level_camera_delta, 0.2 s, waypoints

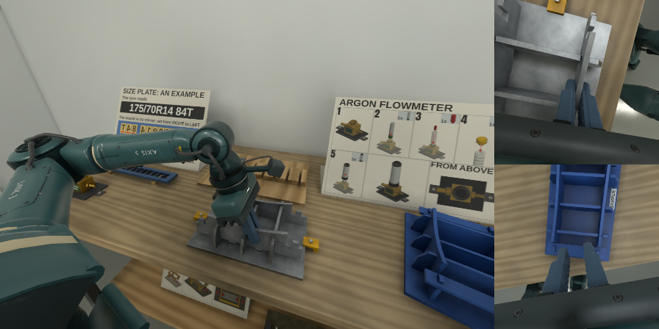R 378 192 166, 11 93 35, 95 0 -31, 20. L 16 316 281, 34 93 -11, -30 0 -95, 6. Base. Head 34 28. Camera 367, 0 48 88, 100 0 0

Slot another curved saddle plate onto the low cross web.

R500500500500501500500 L500506501500500500494 B500500500 E499500
